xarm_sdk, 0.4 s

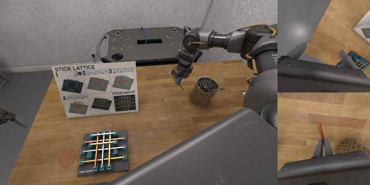R 496 -493 83, 1 -1 -100, -3 -100 1, 8. L 521 360 175, 0 0 -100, 0 -100 0, 110. Base. Head -26 52. Camera 118 -33 670, 55 -27 -79, -44 -90 0
right.set_servo_cartesian([495.9, -493.2, 83.0, 179.6, -0.6, -1.7])
right.set_gripper_position(61)
left.set_servo_cartesian([520.6, 360.3, 174.9, -180.0, 0.1, 0.0])
left.set_gripper_position(850)
base.move(0.0, 0.0, 0.0)
head.move(-26.0, 52.0)

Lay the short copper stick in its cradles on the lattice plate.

right.set_servo_cartesian([459.7, -387.9, 81.4, 179.8, 0.0, 12.7])
right.set_gripper_position(0)
left.set_servo_cartesian([520.5, 360.5, 175.0, -180.0, 0.0, 0.0])
base.move(-0.1, 0.0, 0.0)
